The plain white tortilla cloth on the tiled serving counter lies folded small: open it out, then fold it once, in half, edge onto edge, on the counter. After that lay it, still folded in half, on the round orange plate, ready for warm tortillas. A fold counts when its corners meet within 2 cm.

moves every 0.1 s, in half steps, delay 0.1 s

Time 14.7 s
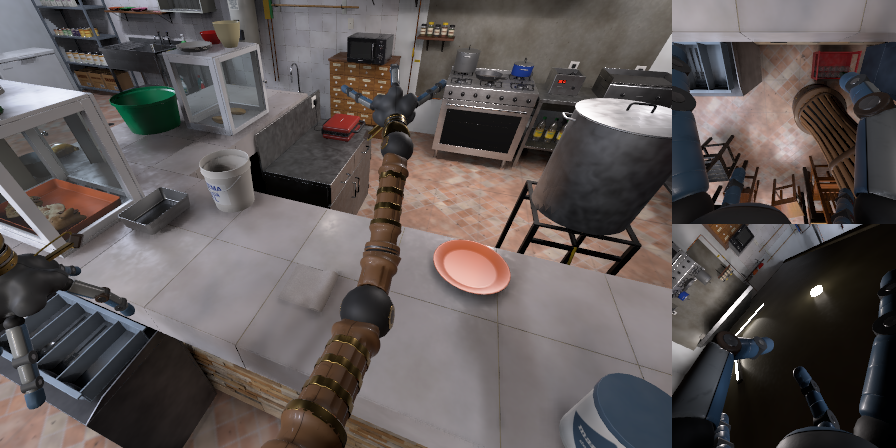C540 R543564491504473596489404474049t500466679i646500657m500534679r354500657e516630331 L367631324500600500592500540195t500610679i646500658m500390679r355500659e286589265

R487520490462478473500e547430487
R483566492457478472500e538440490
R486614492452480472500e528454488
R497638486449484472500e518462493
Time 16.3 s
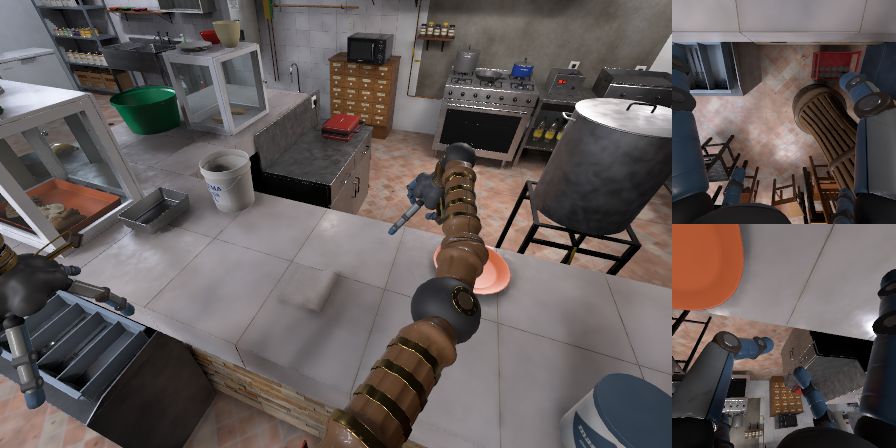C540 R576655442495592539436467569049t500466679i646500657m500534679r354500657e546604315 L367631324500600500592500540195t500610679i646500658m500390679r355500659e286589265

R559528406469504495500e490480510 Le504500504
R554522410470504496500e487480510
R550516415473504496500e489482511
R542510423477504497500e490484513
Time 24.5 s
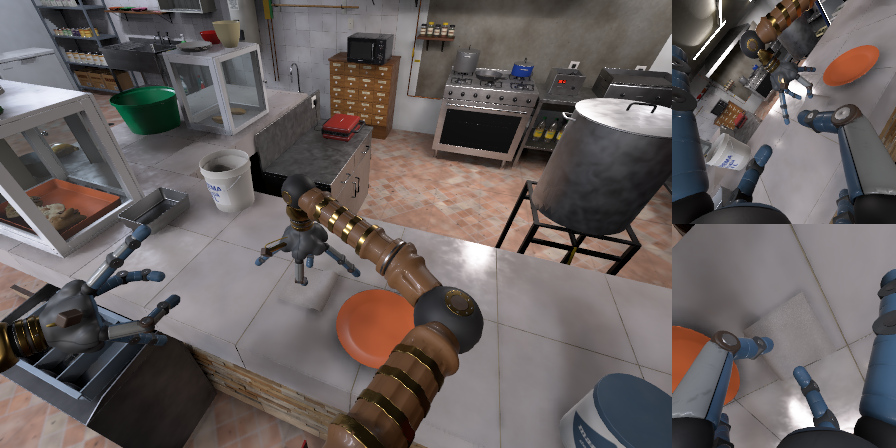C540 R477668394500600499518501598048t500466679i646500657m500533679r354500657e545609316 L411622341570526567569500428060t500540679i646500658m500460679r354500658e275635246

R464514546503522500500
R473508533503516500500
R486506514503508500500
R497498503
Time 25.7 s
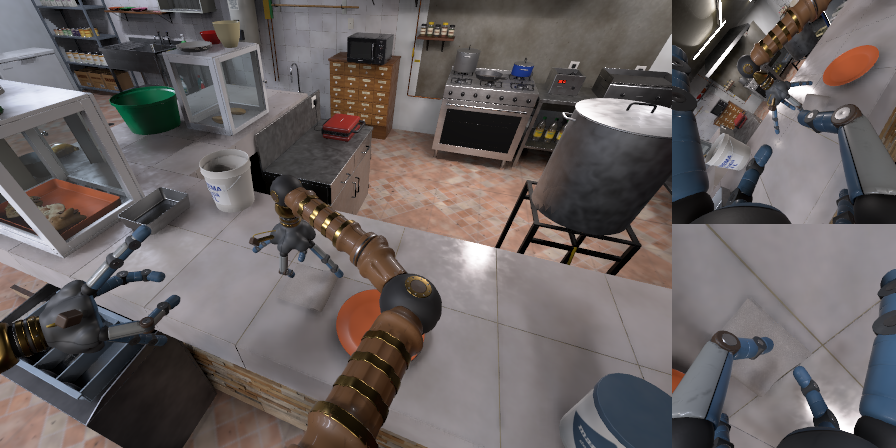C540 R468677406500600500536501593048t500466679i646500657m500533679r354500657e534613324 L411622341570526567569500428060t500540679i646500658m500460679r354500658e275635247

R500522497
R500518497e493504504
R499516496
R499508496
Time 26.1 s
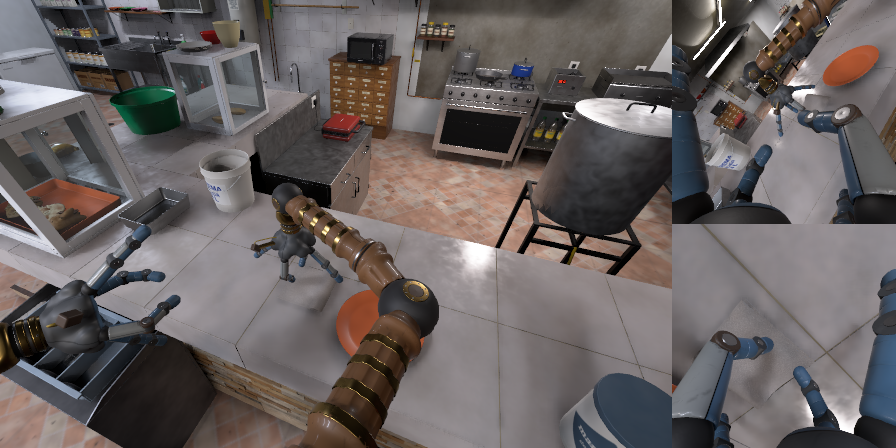C540 R468683406500600499536501593048t500466679i646500657m500533679r354500657e533616324 L411622341570526567569500428060t500540679i646500658m500460679r354500658e275635247

hold
hold
hold
R499500499
hold
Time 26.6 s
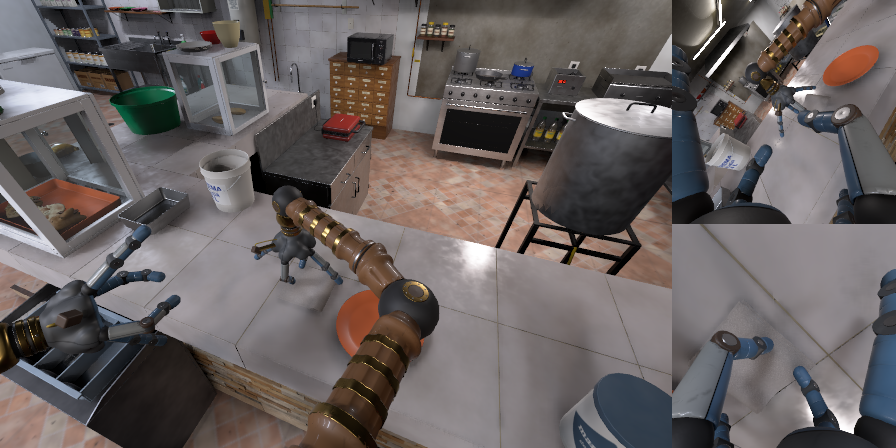C540 R468685406500600500536500593048t500466679i646500657m500533679r354500657e533617324 L411622341570526567569500428060t500540679i646500658m500460679r354500658e275635247

R499498496
hold
Rm499501500
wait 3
R500500497
hold
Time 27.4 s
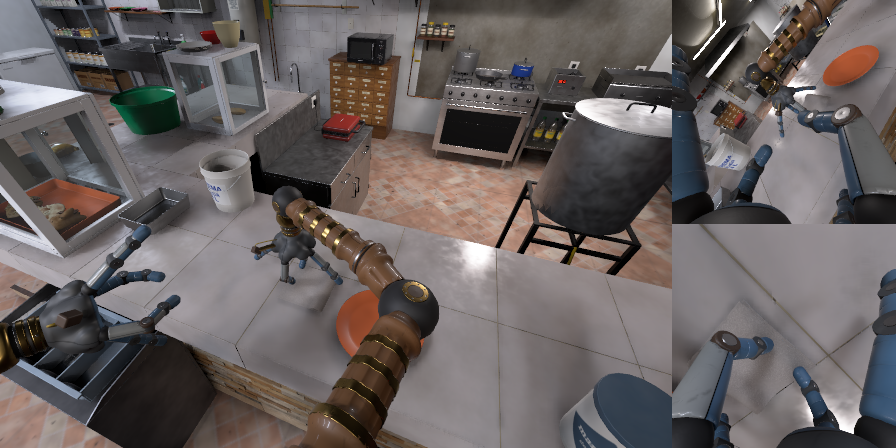C540 R468685406500600500535500593048t500466679i646500657m500534679r354500657e534617324 L411622341570526567569500428060t500540679i646500658m500460679r354500658e275635247

hold
hold
hold
R497500497t500500501m500501501
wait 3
R500500497
Rt500504500m500498500
Rt500506500m500495500
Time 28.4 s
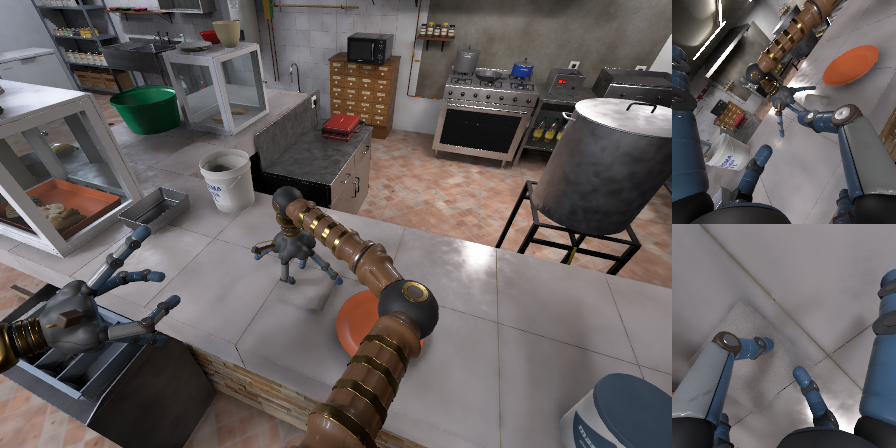C540 R468685406500600500535500593047t500467679i646500657m500533679r354500657e533617324 L411622341570526567569500428060t500540679i646500658m500460679r354500658e275635247

Rm500495500
Rt500506500m500495500
Rt500506500m500495500
Rt500506500m500495500
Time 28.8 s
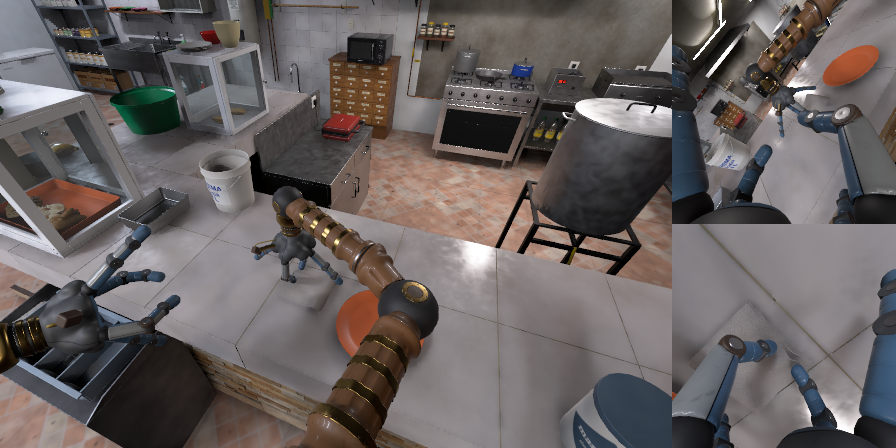C540 R468685406500600500536501593035t500474679i646500657m500528679r354500657e533617324 L411622341570526567569500428060t500540679i646500658m500460679r354500658e275635247

Rt500506500m500494500
Rt500506499m500494499
Rt500507499m500494499
Rt500507499m500494499
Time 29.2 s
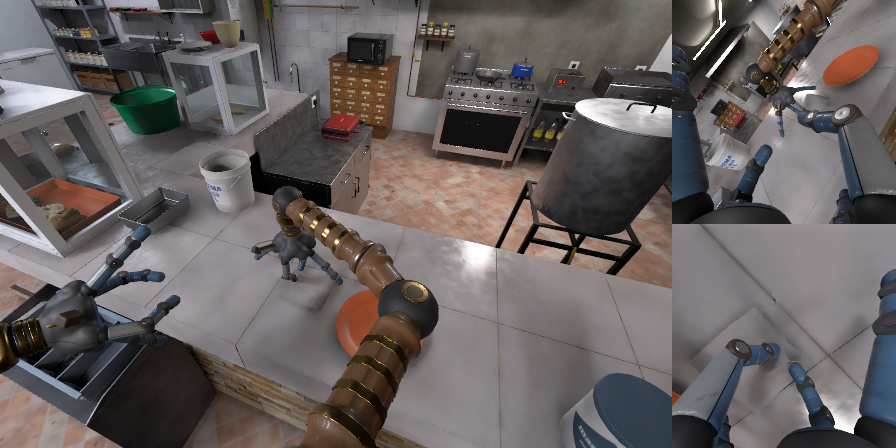C540 R468685406500600500536501593023t500480679i646500657m500523679r354500657e533617324 L411622341570526567569500428060t500540679i646500658m500460679r354500658e275635247

Rm500494500
Rt500500499m500494500
Rm500494500
Rm500494500
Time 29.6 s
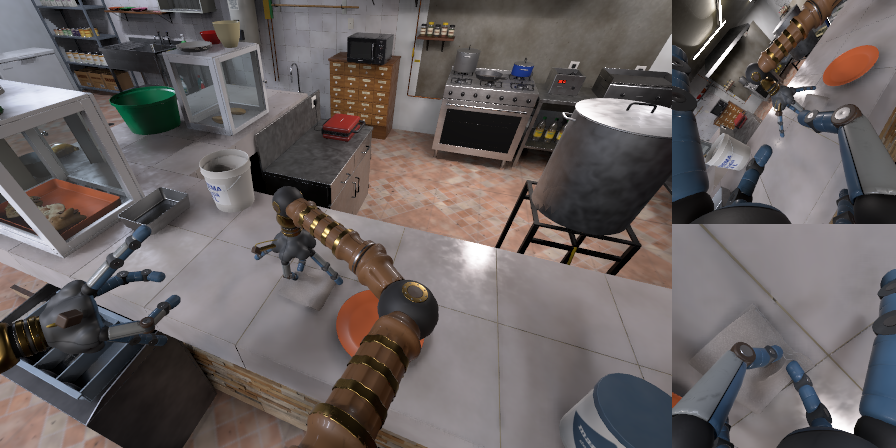C540 R468685406500600500536500593015t500483679i646500657m500518679r354500657e533617324 L411622341570526567569500428060t500540679i646500658m500460679r354500658e275635247

Rm500494499
Rm500494499
Rm500494499
Rm500494500
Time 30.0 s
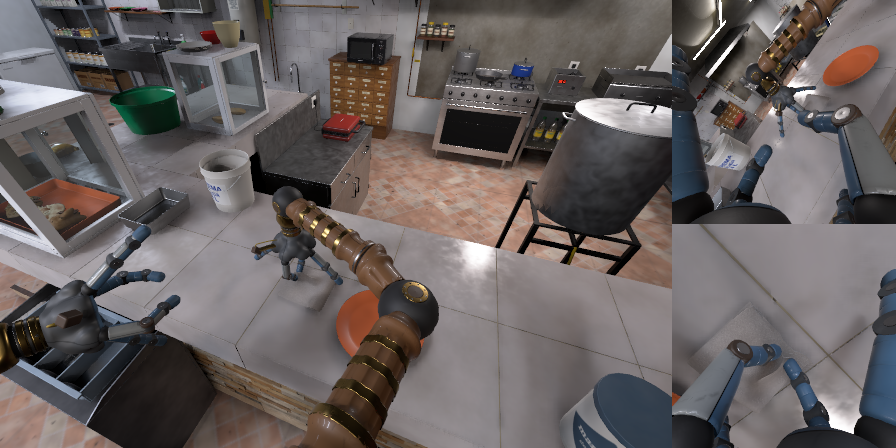C540 R468685406500600500536500593012t500481679i646500657m500512679r354500657e533617324 L411622341570526567569500428060t500540679i646500658m500460679r354500658e275635247

Rm500494500
Rm500493501
Rm500493500
Rt500504498i499500501m500495496r501500501
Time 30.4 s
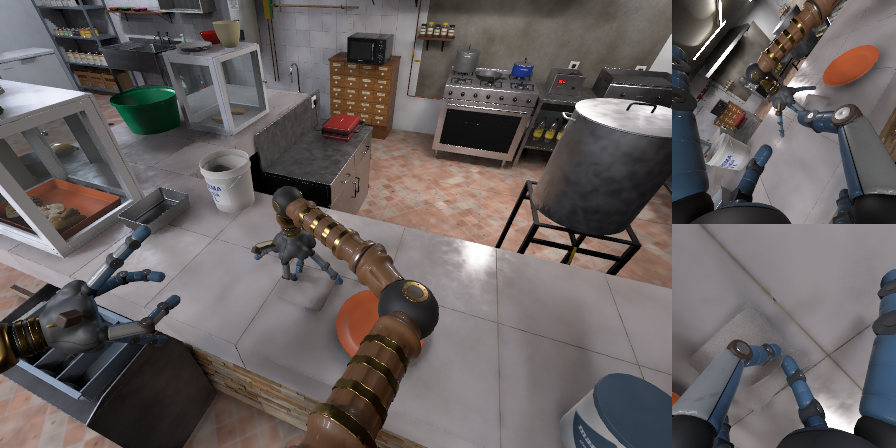C540 R468685406500600500536500593005t500480679i646500657m500504680r354500657e533617324 L411622341570526567569500428060t500540679i646500658m500460679r354500658e275635247

Rt500510496i494500505m500490492r506500505
Rt500514493i492500506m500485487r508500506
Ri492500506r508500506
Ri492500506m500483489r508500506
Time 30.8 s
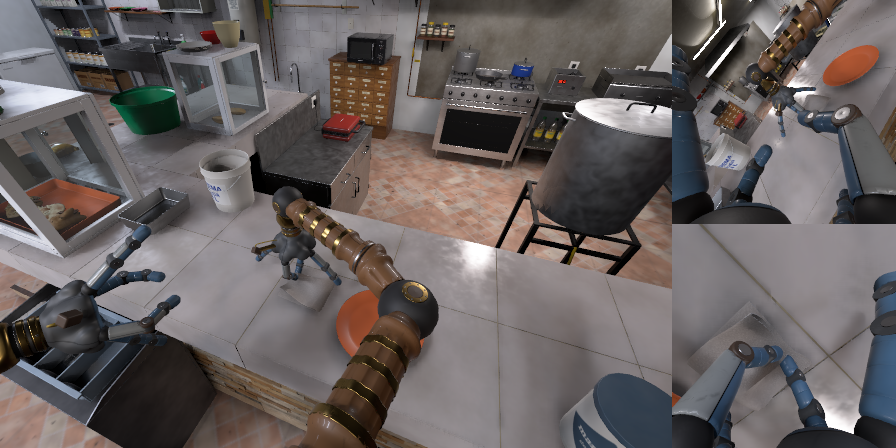C540 R468685406500600500535501593000t500484678i640500662m500504678r360500662e533617324 L411622341570526567569500428060t500540679i646500658m500460679r354500658e275635247

Ri492500506r508500506
Ri492500505r508500505
Ri492500505r508500505
R499494496i492500505r508500505
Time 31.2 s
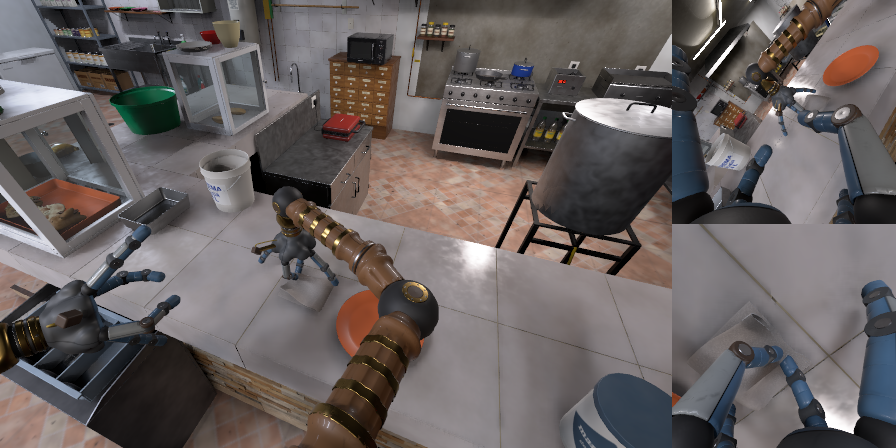C540 R468685406500600500535500593000t500484678i630500669m500504678r370500669e533617324 L411622341570526567569500428060t500540679i646500658m500460679r354500658e275635247

R500478494i492500505r508500505
R501460493i492500504r508500504
R503448491i491500504r509500504
R503440489i493500503r507500504
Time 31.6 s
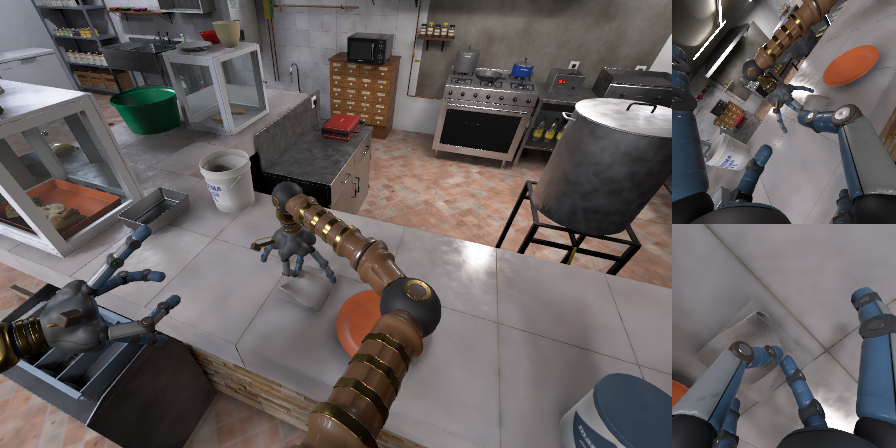C540 R469680406500600500536500593000t500484678i621500674m500504678r379500674e534615324 L411622341570526567569500428060t500540679i646500658m500460679r354500658e275635247

R503436489e500464503
R503434486
R503424483i499500501
R504414479
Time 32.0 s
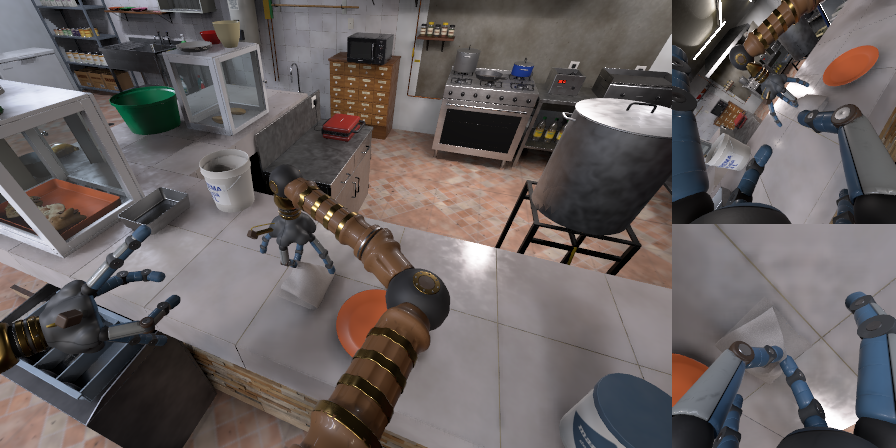C540 R470663403500600500536500593000t500485678i616500676m500504678r384500677e537606323 L411622341570526567569500428060t500540679i646500658m500460679r354500658e275635247

R504406479e500450500
R503406477e500426497
R503406477e500420494
R503406477e497424492
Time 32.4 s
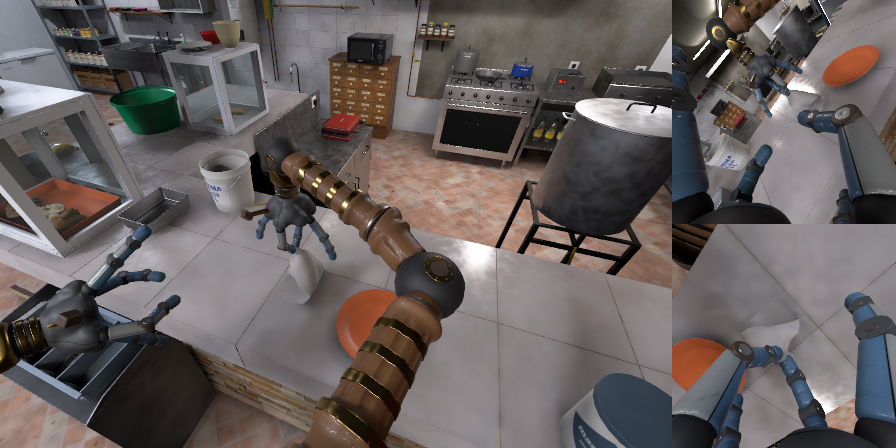C540 R471643399500600500536500593000t500485678i616500677m500504678r384500677e539591321 L412622341570526567569500428060t500540679i646500658m500460679r354500658e275635247

R504408476e496416487
R503408477500502500500e493424487
R501404479501504501500e493442490
R500406480503504500500e491454492
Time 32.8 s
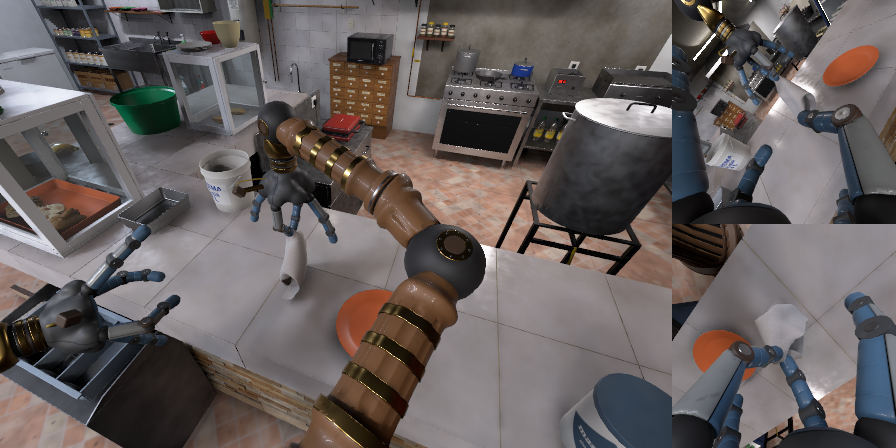C540 R471625395500600501537499593000t500485678i616500677m501504678r384500677e539577317 L411622341570526567569500428060t500540679i646500658m500460679r354500658e275635247

R498408484508506500500e491452489
R497406486513510498500e491450486
R496404484513512498500e490450485
R494406486514512500500e489450486
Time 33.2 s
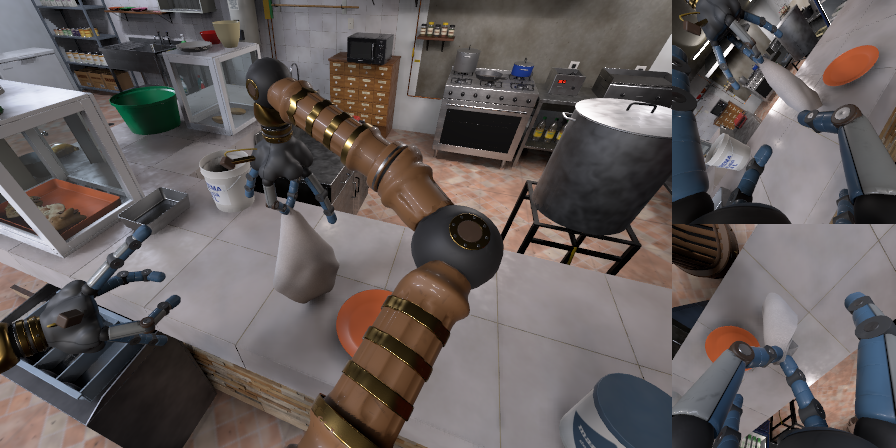C540 R471601392500600509543491590000t500485678i616500677m501504678r384500677e539563312 L411622341570526567569500428060t500540679i646500658m500460679r354500658e275635247

R496408487514512500500e487450485
R496414487511510500500e486458489
R496430490508508500500e486480500
R497450492508506500500e487490504
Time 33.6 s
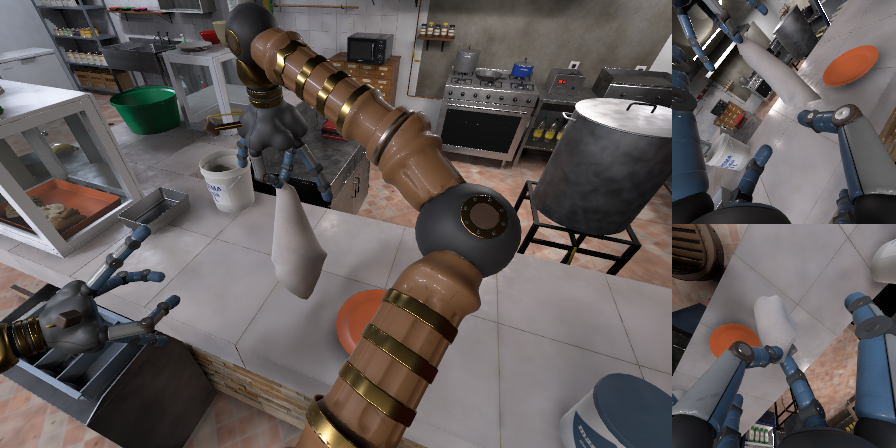C540 R470584390501598518550484585000t500485678i616500677m501504678r384500677e538555308 L411622341570526567569500428060t500540679i646500658m500460679r354500658e275635247

R499476496
R499492496
hold
hold
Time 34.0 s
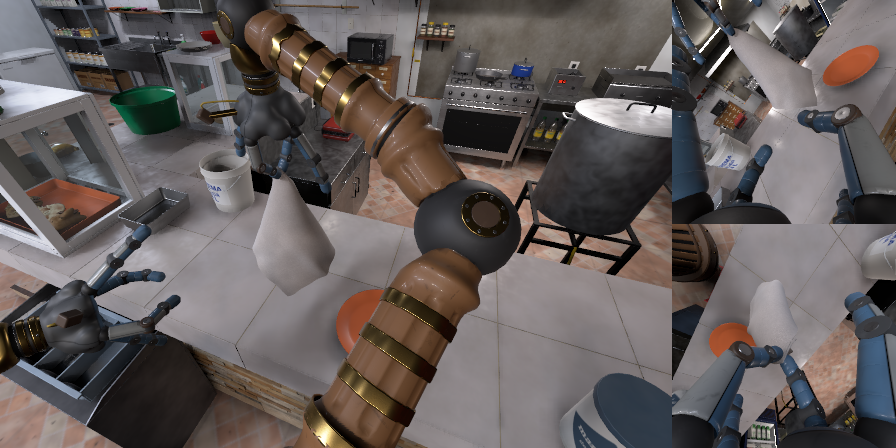C540 R470580390502598520551482584000t500485678i616500677m501504678r384500677e537553308 L412622341570526567569500428060t500540679i646500658m500460679r354500658e275635247

hold
hold
hold
R499496496
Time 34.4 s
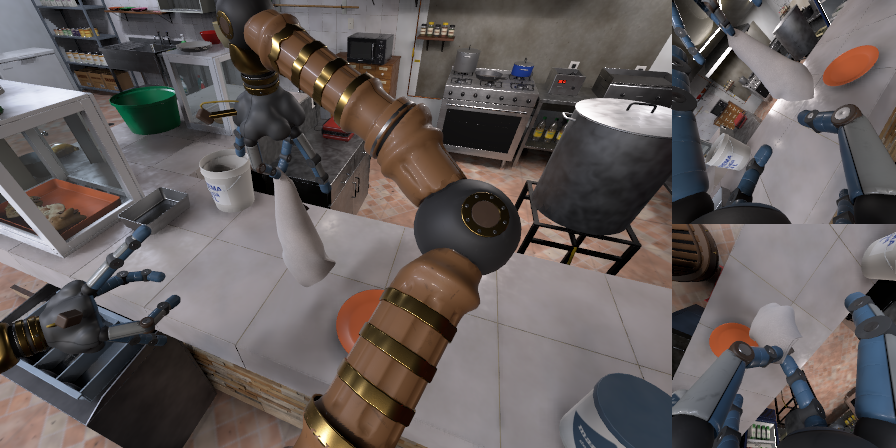C540 R470580390502598520551482584000t500485678i616500677m501504678r384500677e537553308 L411622341570526567569500428060t500540679i646500658m500460679r354500658e275635247

hold
hold
hold
hold
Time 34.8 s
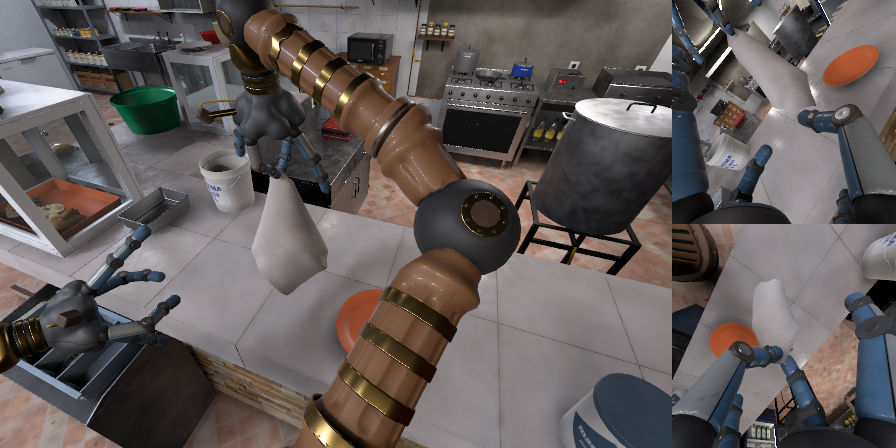C540 R470580390502598520551482584000t500485678i616500677m501504678r384500677e537553308 L411622341570526567569500428060t500540679i646500658m500460679r354500658e275635247

hold
hold
hold
hold
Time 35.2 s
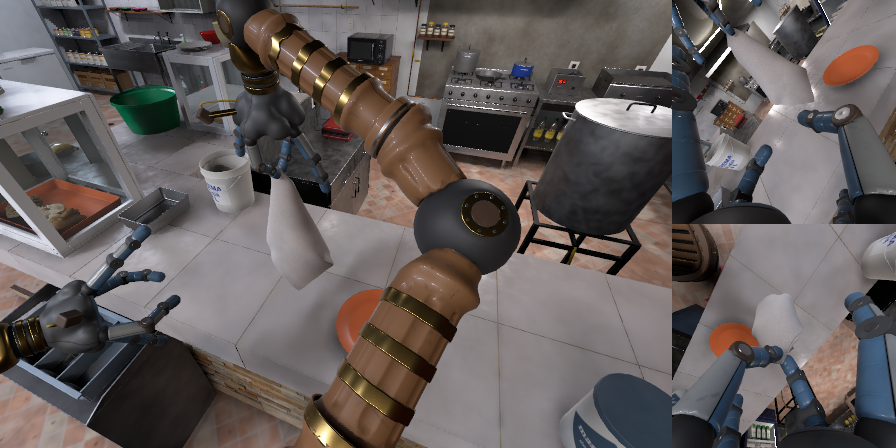C540 R470580390502598520551482584000t500485678i616500677m501504678r384500677e537553308 L411622341570526567569500428060t500540679i646500658m500460679r354500658e275635247

hold
hold
hold
hold
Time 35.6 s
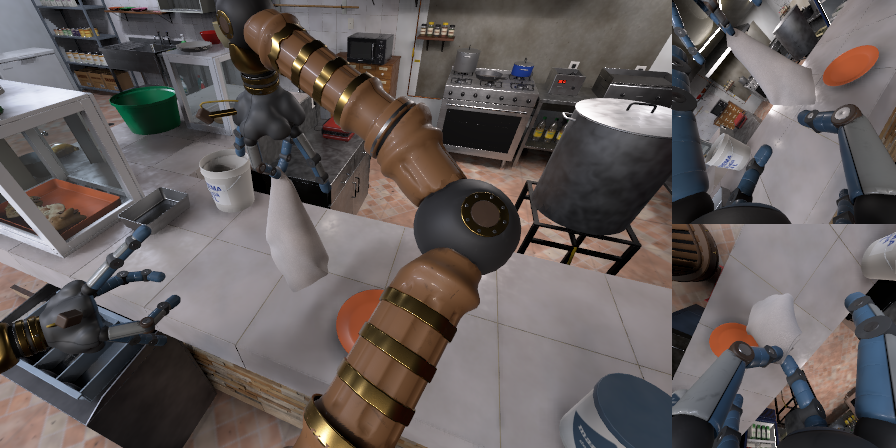C540 R470580390502598520551482584000t500485678i616500677m501504678r384500677e537553308 L411622341570526567569500428060t500540679i646500658m500460679r354500658e275635247

hold
hold
hold
hold
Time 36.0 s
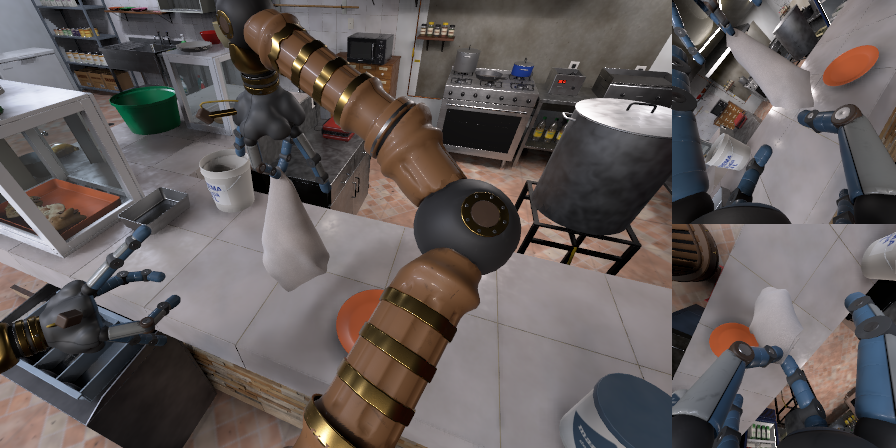C540 R470580390502598520551482584000t500485678i616500677m501504678r384500677e537553308 L411622341570526567569500428060t500540679i646500658m500460679r354500658e275635247

hold
hold
hold
hold
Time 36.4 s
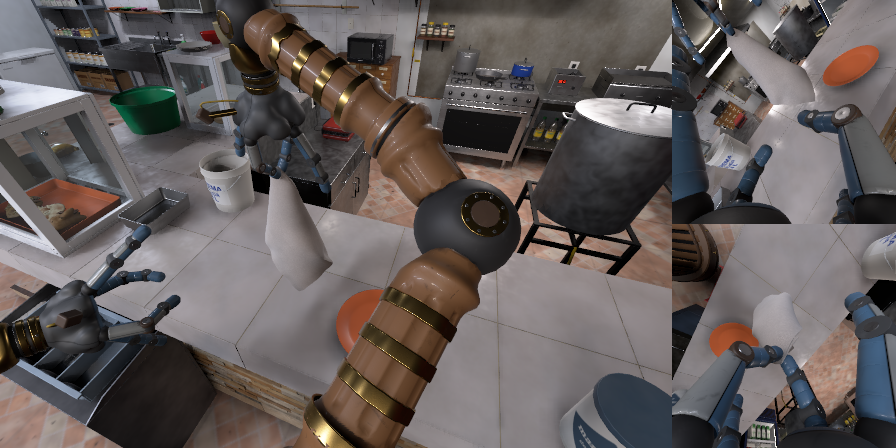C540 R470580390502598520551482584000t500485678i616500677m501504678r384500677e537553308 L411622341570526567569500428060t500540679i646500658m500460679r354500658e275635247

hold
hold
hold
hold
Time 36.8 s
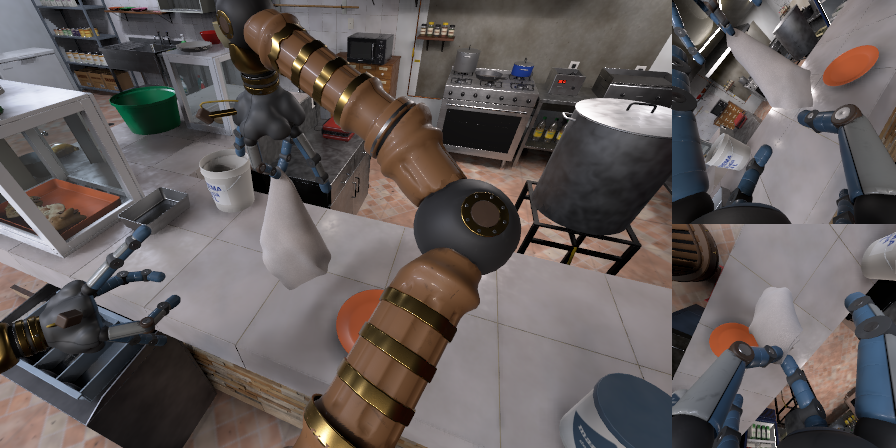C540 R470580390502598520551482584000t500484678i616500677m501504678r384500677e537553308 L411622341570526567569500428060t500540679i646500658m500460679r354500658e275635247

hold
hold
hold
hold
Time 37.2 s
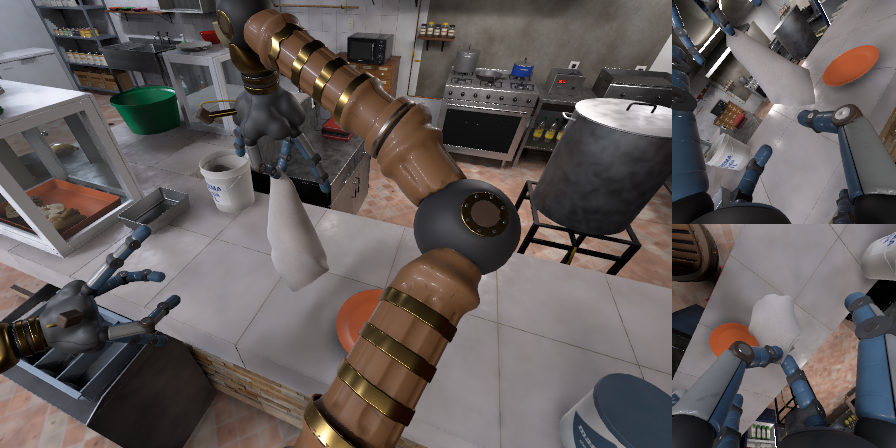C540 R470580390502598520551482584000t500484678i616500677m501504678r384500677e537553308 L411622341570526567569500428060t500540679i646500658m500460679r354500658e275635247

hold
hold
hold
hold
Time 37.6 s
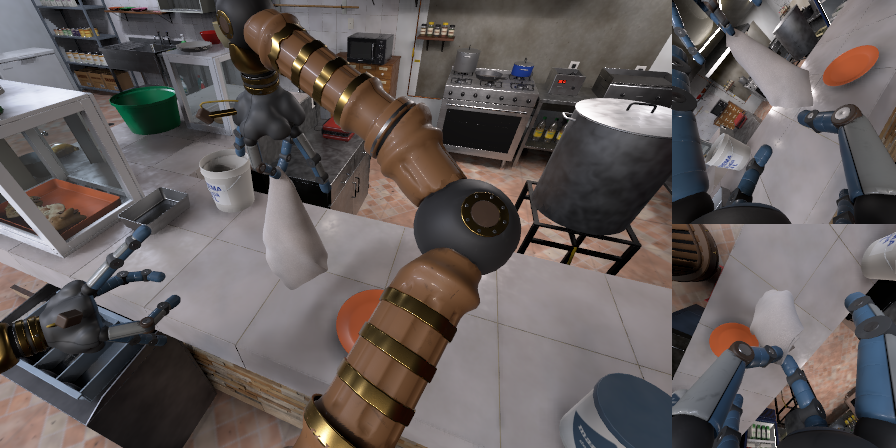C540 R470580390502598520551482584000t500484678i616500677m502504678r384500677e537553308 L411622341570526567569500428060t500540679i646500658m500460679r354500658e275635247

hold
hold
hold
hold
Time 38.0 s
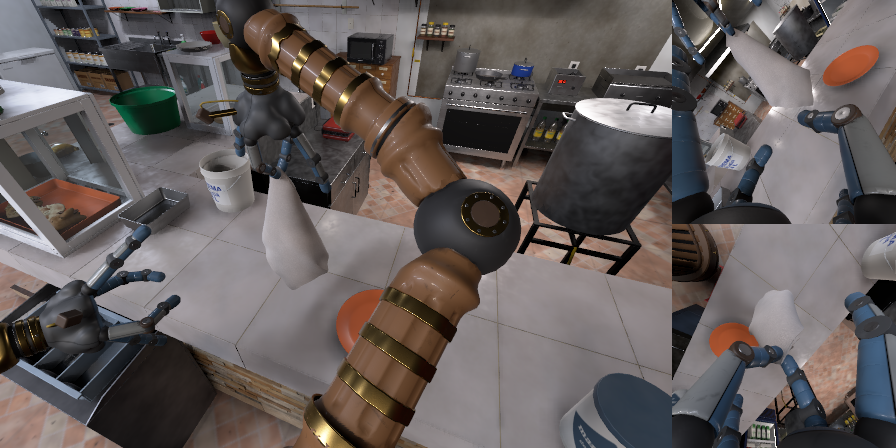C540 R470580390502598520551482584000t500484678i616500677m502504678r384500677e537553308 L411622341570526567569500428060t500540679i646500658m500460679r354500658e275635247

hold
hold
hold
hold
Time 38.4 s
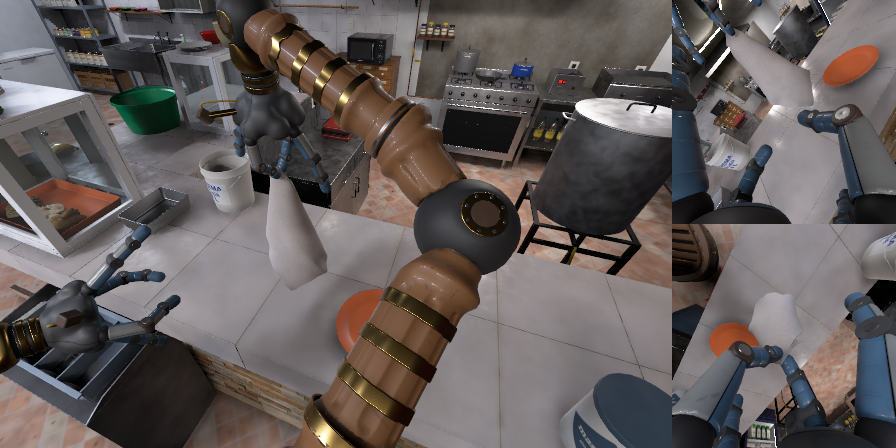C540 R470580390502598520551482584000t500484678i616500677m502504678r384500677e537553308 L411622341570526567569500428060t500540679i646500658m500460679r354500658e275635247

hold
hold
hold
hold
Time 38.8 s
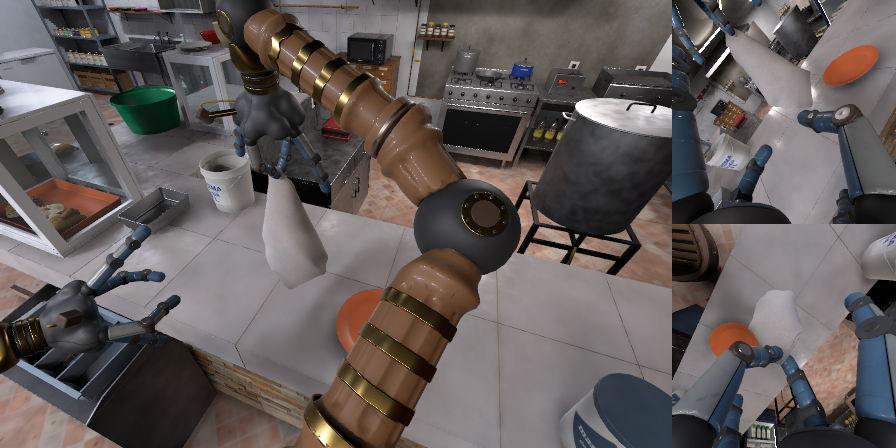C540 R470580390502598520551482584000t500484678i616500677m502504678r384500677e537553308 L411622341570526567569500428060t500540679i646500658m500460679r354500658e275635247

hold
hold
hold
hold
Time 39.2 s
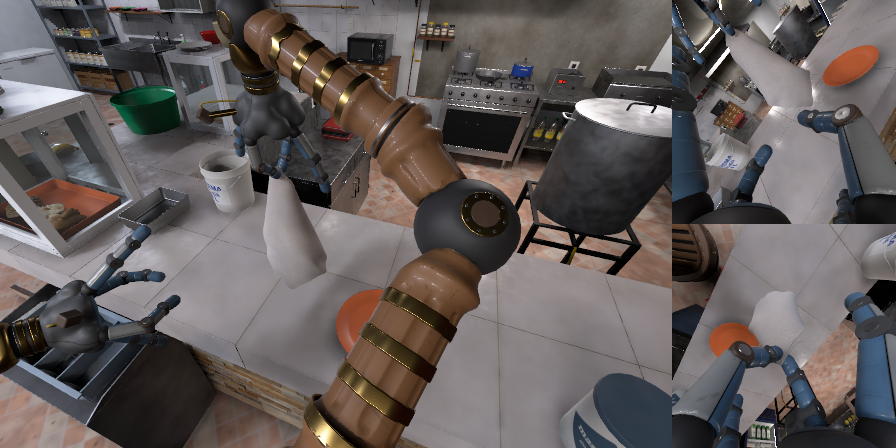C540 R470580390502598520551482584000t500484678i616500677m502504678r384500677e537553308 L411622341570526567569500428060t500540679i646500658m500460679r354500658e275635247

hold
hold
hold
hold
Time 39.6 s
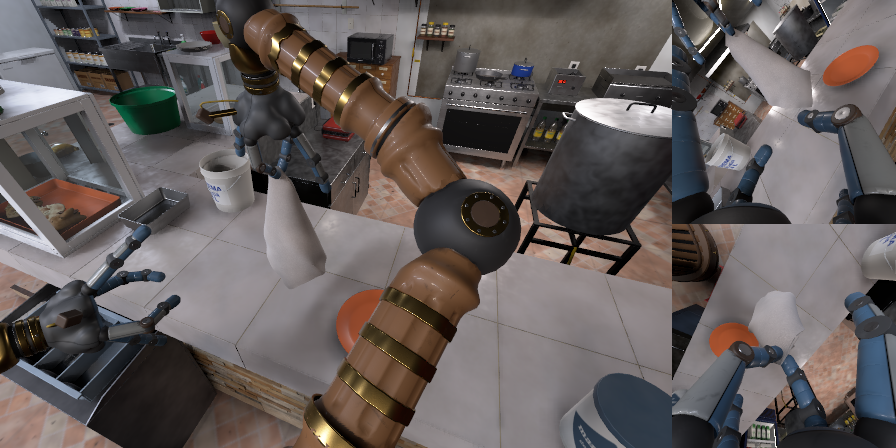C540 R470580390502598520551482584000t500484678i616500677m502504678r384500677e537553308 L411622341570526567569500428060t500540679i646500658m500460679r354500658e275635247

hold
hold
hold
hold
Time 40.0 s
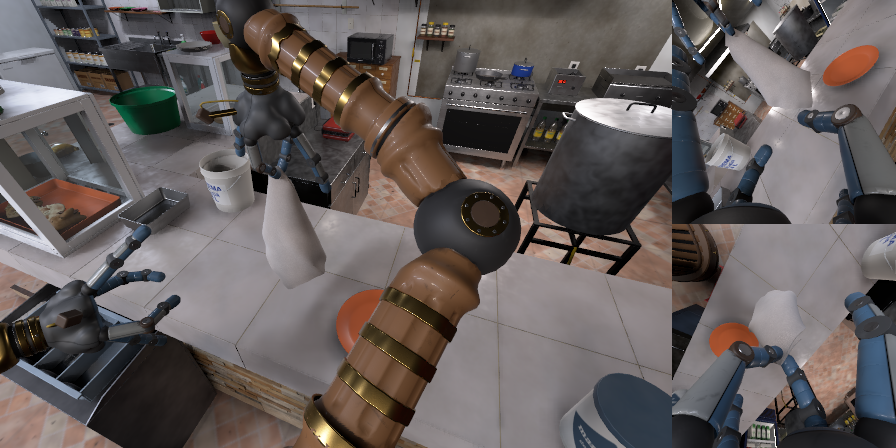C540 R470580390502598520551482584000t500484678i616500677m502504678r384500677e537553308 L411622341570526567569500428060t500540679i646500658m500460679r354500658e275635247

hold
hold
hold
hold
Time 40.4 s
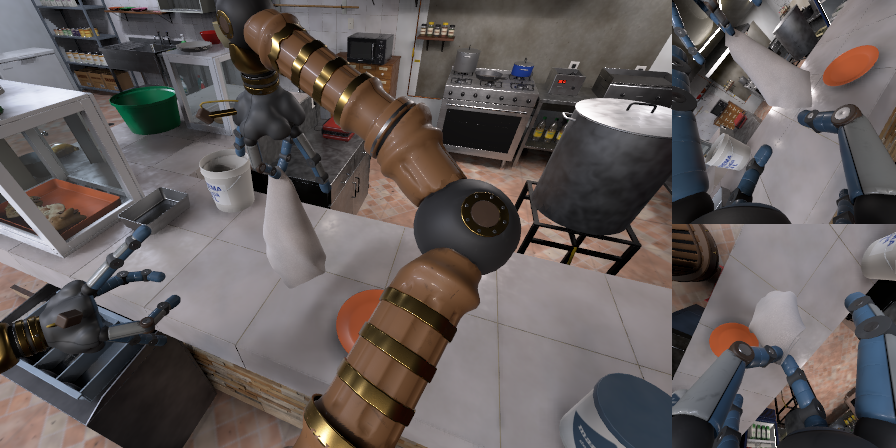C540 R470580390502598520551482584000t500484678i616500677m502504678r384500677e537553308 L411622341570526567569500428060t500540679i646500658m500460679r354500658e275635247

hold
hold
hold
hold
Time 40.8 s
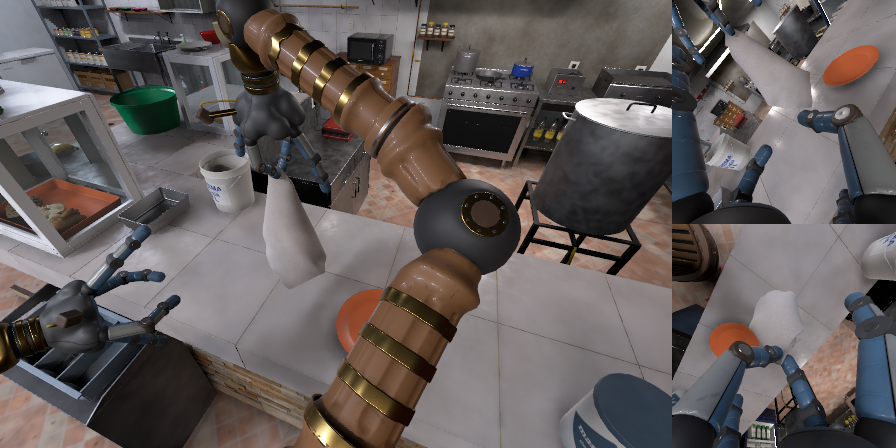C540 R470580390502598520551482584000t500484678i616500677m502504678r384500677e537553308 L411622341570526567569500428060t500540679i646500658m500460679r354500658e275635247

hold
hold
hold
hold
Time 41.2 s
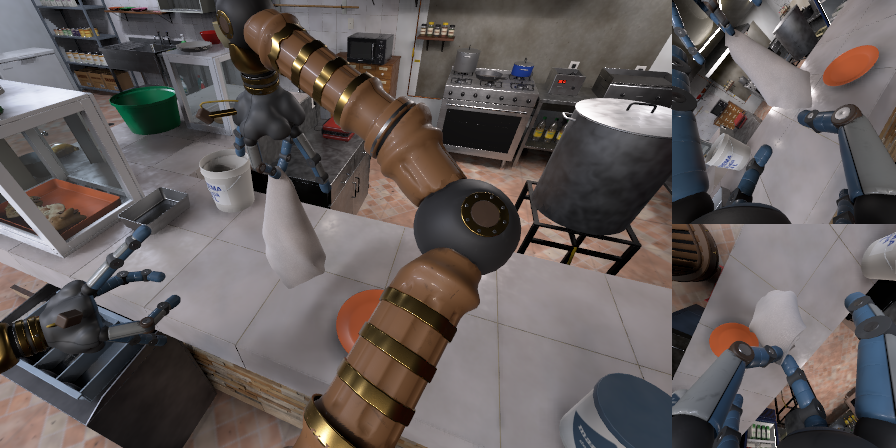C540 R470580390502598520551482584000t500484678i616500677m502504678r384500677e537553308 L411622341570526567569500428060t500540679i646500658m500460679r354500658e275635247

hold
hold
hold
hold
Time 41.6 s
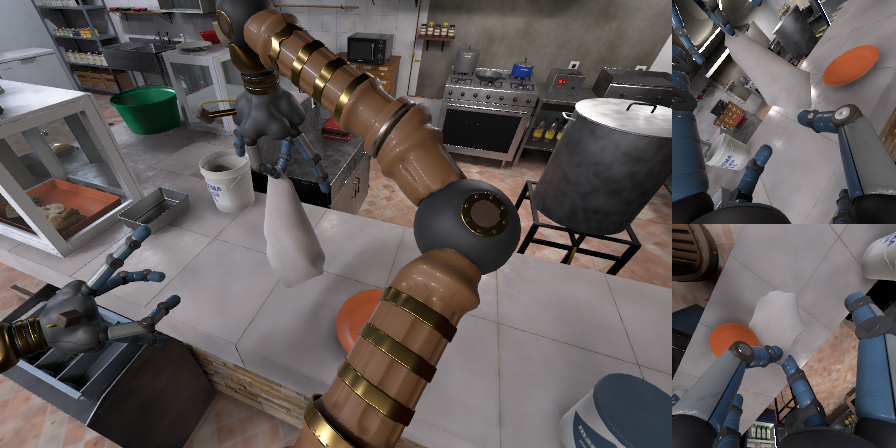C540 R470580390502598520551482584000t500484678i616500677m502504678r384500677e537553308 L411622341570526567569500428060t500540679i646500658m500460679r354500658e275635247

hold
hold
hold
hold
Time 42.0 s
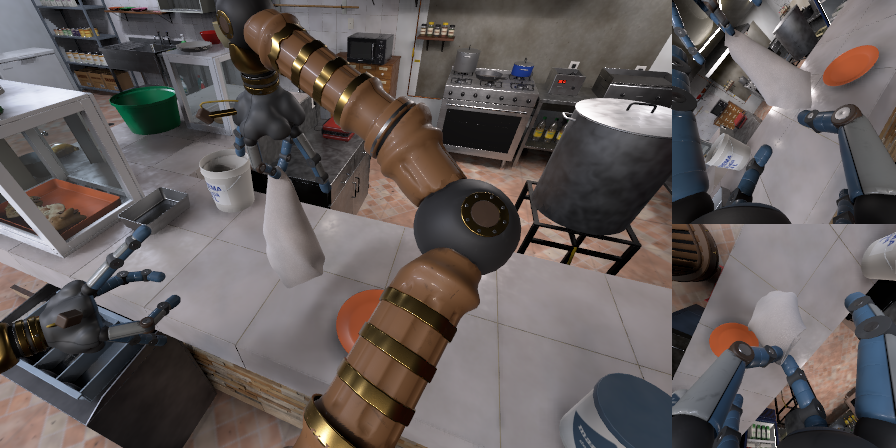C540 R470580390502598520551482584000t500484678i616500677m502504678r384500677e537553308 L411622341570526567569500428060t500540679i646500658m500460679r354500658e275635247

hold
hold
hold
hold
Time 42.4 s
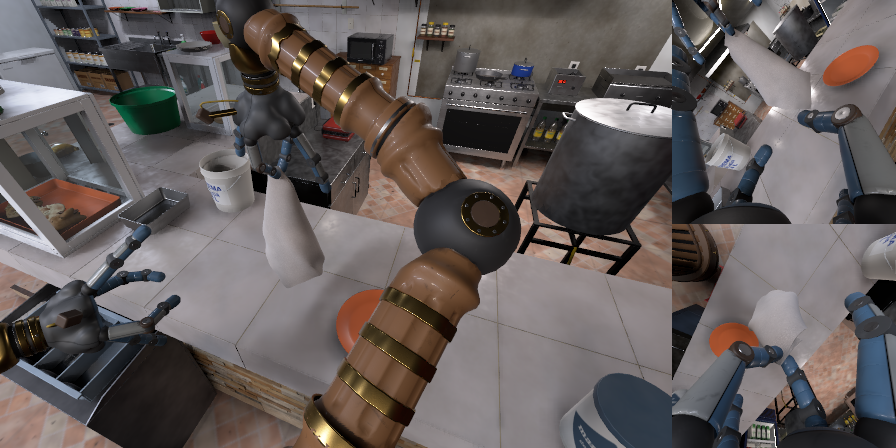C540 R470580390502598520551482584000t500484678i616500677m502504678r384500677e537553308 L411622341570526567569500428060t500540679i646500658m500460679r354500658e275635247

hold
hold
hold
hold
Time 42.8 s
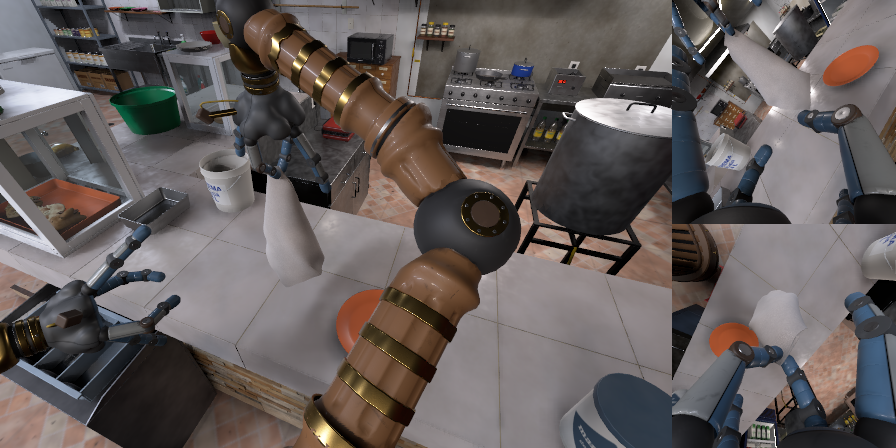C540 R470580390502598520551482584000t500484678i616500677m502504678r384500677e537553308 L411622341570526567569500428060t500540679i646500658m500460679r354500658e275635247

hold
hold
hold
hold
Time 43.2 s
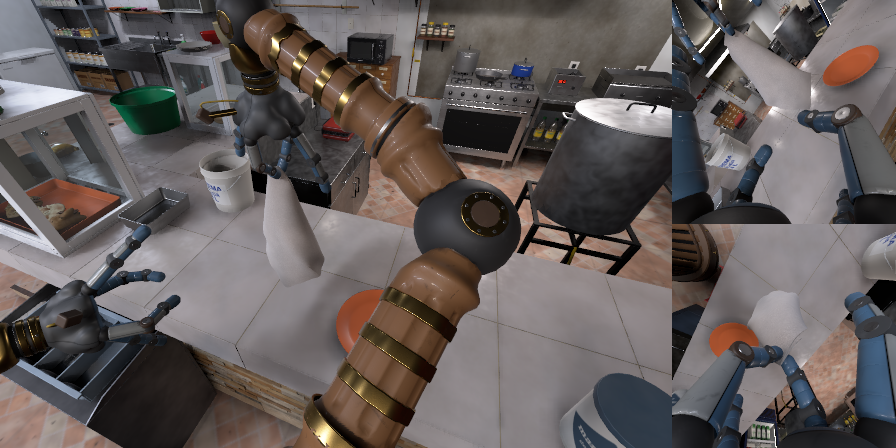C540 R470580390502598520551482584000t500484678i616500677m502504678r384500677e537553308 L411622341570526567569500428060t500540679i646500658m500460679r354500658e275635247

hold
hold
hold
hold
